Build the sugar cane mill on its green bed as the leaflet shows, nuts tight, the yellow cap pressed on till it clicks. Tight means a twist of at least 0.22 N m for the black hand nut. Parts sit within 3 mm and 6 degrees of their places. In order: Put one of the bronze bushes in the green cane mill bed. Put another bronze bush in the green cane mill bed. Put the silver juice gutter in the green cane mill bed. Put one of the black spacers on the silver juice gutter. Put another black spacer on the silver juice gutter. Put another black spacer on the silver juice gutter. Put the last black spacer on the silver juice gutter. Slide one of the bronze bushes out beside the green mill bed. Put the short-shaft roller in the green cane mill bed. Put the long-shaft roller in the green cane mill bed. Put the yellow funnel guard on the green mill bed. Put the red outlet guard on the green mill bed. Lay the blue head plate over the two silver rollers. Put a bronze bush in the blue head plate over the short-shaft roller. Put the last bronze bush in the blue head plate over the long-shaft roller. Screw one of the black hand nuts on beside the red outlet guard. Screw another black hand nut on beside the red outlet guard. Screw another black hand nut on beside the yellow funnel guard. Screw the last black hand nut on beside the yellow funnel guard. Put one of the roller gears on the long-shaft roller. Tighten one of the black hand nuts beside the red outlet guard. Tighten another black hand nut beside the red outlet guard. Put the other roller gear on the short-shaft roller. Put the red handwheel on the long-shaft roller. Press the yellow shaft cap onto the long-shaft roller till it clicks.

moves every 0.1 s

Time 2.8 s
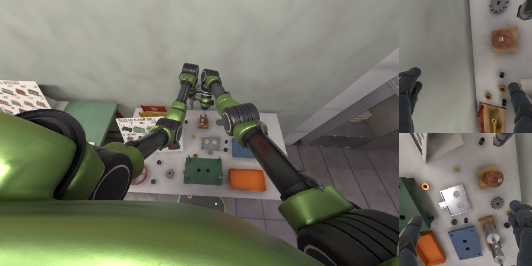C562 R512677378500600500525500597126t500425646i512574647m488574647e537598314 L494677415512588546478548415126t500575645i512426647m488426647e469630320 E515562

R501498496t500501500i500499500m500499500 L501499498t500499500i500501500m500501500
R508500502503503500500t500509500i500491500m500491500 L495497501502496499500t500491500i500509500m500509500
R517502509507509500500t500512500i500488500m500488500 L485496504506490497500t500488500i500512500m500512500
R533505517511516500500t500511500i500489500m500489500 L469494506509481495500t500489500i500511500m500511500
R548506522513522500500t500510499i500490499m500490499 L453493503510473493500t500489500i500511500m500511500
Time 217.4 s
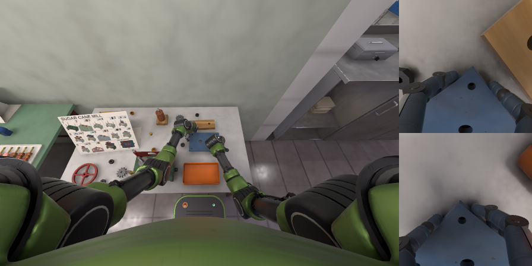C560 R535732349500600499432500427054t500456645i512517645m488538646e553655258 L487732378500600500568500573057t500543645i512481647m488456646e457646286 E500560

Ri500489497 Lt500482498i500516494m500516499
Lt500484498
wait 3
R496496502 L503497497
R496490502 L503491497
R496483502 L503484497
R496476503 L504478497
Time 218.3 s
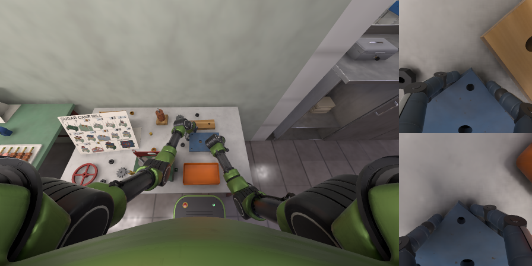C560 R535731348500600499432500427053t500456645i512515646m488537646e553655257 L487731377499600500568500573052t500540645i512483646m488459647e457646284 E500560

R496473503 L504475497
R496474502 L504476496
R496477502t500517498i500492497m500489498 L504478496
R496483502 L504484497
hold
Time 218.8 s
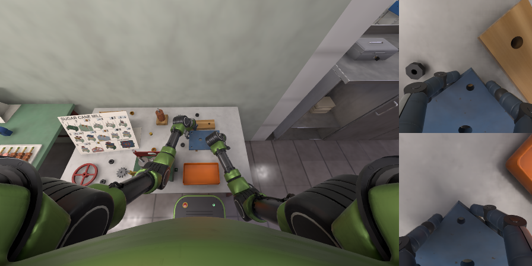C560 R535723348501600499432500427052t500456645i512515646m488537646e554655256 L487723378500600500568500573051t500540645i512483646m488459647e456648282 E500560

hold
hold
hold
R496494502 L504495497
R496489502e499493503 L504491497e501493501
R496482502e499486503 L504483497e501486501
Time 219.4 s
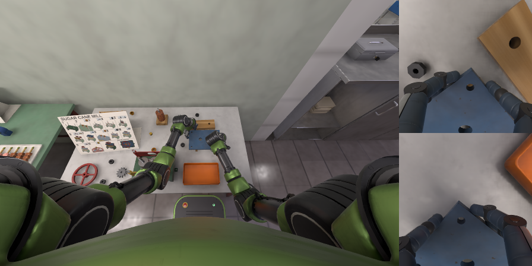C560 R535722348500600499432500427052t500457645i512515646m488537646e554655256 L487722378499600500568500573051t500540645i512483646m488459647e456648282 E500560

R496474502e498478503 L504475497e501478501
R496467502e499474503 L504468496e501474500
R496463502e499472503 L504465496e501472500
R495464502e499471503 L504466496e501472500
R495465502e499472503 L504466497e501472501
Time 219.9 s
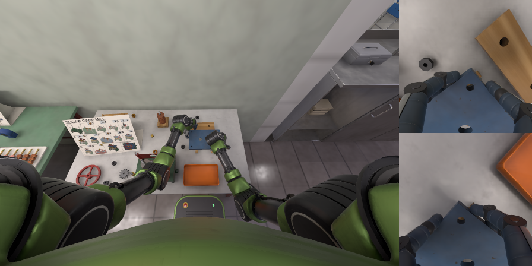C560 R535721348500600499432500427052t500457645i512515646m488537646e554655255 L487720378499600500568500573051t500540645i512483646m488459647e456648281 E500560

R495468503e498472504 L504470497e501472501
R496468503e498472504 L504470497e501472502
R496468503e498472504 L504470497e501472501
R496468502i500493498e499472503 L504470497e501472501
R496468502e499472503 L504469497e501472501
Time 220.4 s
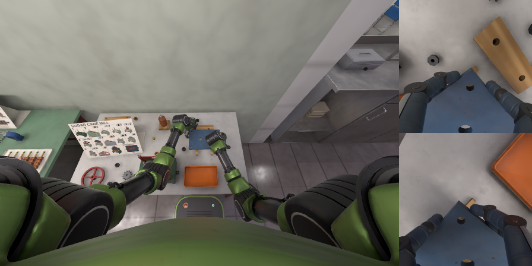C560 R535721348501600499432500427052t500457645i512515646m488537646e554654255 L487720378499600500568500573051t500540645i512483646m488459647e456647281 E500560

R496469502e499472503 L504471496e501472501
R496468502e498472504 L504470497e501472501
R495470502e498472504 L504472497e501472502
R495475503e498472504 L504476497e501471503
R495482503e498479504 L504484497e501479503
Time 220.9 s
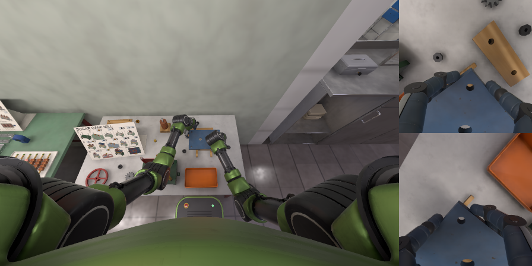C560 R535721348501600499432500427052t500457645i512516646m488537646e554654255 L487720378499600500568500573051t500540645i512483646m488459647e456647281 E500560

R496489503
L504496496
R496495502
hold
hold
R491492494 L499493488
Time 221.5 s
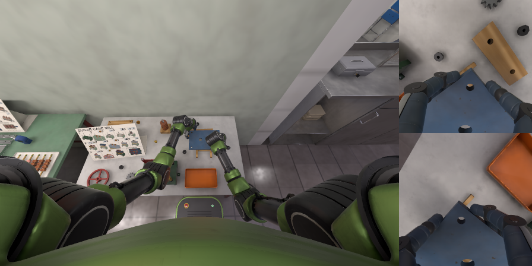C560 R535722348500600499432500427052t500457645i512516646m488537646e554655255 L487722377499600500568500573051t500540645i512483646m488459647e456648281 E500560

R486488485 L494490479
R481484474 L489486468
R477481468 L485483462
R475480463501499501500 L483482457
R475480462 L482481456
